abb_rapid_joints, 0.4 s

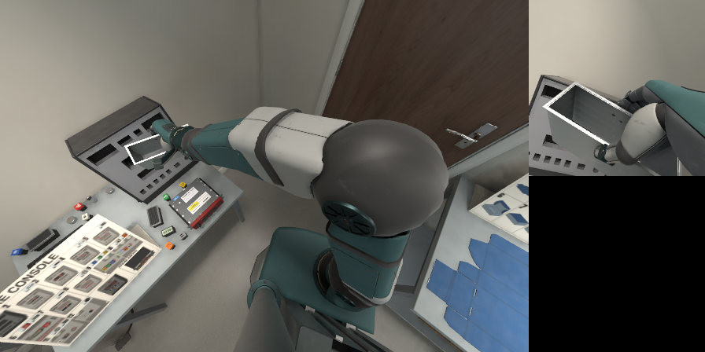R joints -73 18 110 -12 23, 224 622 431, -8 53 -85, 55 73 40, 51, tips 16 13 124, 21 79 125, 4 79 125. Torso joints 707. Base. Head 20 62. Camera 1 195 880, 45 16 -88, 34 -94 0
MoveAbsJ [-72.8,17.7,109.7,-11.7,23.1], vmax, fine, tool0;
g_MoveTo 51.2;
Set_thumb [16.3,13.0,124.4];
Set_index [21.4,79.2,125.5];
Set_middle [3.7,79.1,125.3];
Set_torso [706.9];
Set_base [0.0,0.0,0.0];
Set_head [19.9,61.7];

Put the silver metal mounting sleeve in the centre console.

MoveAbsJ [-72.9,17.6,109.8,-11.7,23.1], vmax, fine, tool0;
g_MoveTo 36.4;
Set_thumb [17.4,41.3,118.6];
Set_index [21.1,61.3,122.5];
Set_middle [4.0,66.2,121.5];
Set_base [80.9,4.7,6.8];
